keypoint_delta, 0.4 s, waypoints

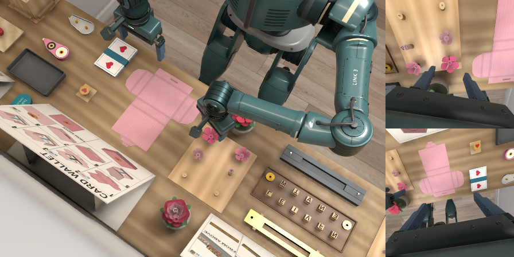R -121 869 565, 0 100 0, -83 0 56, 110. L 76 1031 395, 0 100 1, -59 0 81, 67. Base. Camera 1120, 1 94 35, 100 -2 0

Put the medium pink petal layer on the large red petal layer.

R500500500 L497531500501500496497500504 B500500500
